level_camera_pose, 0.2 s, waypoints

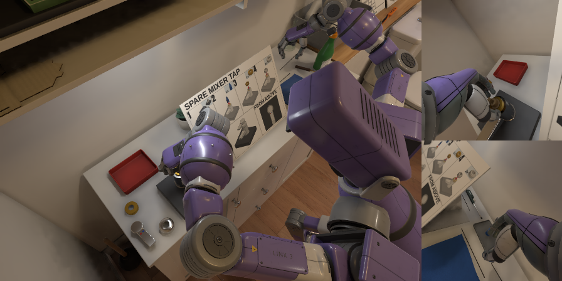R 315 667 890, 0 100 0, -98 0 20, 38, tips 15 20 124, 24 73 126, 7 74 125, -10 40 66. L -109 696 388, 0 100 0, 97 0 23, 38, tips 15 -21 124, 23 -73 125, 6 -74 126, -10 -40 66. Camera 825, -1 82 57, 100 2 0
R579667473500600500402500520038t500500500i500500500m500500500r500500500 L473674347500600500597500523038t500500500i500500500m500500500r500500500

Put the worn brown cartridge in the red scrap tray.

Rm499499500 L473674347500600500597500523021t500489500i500510500m500512499
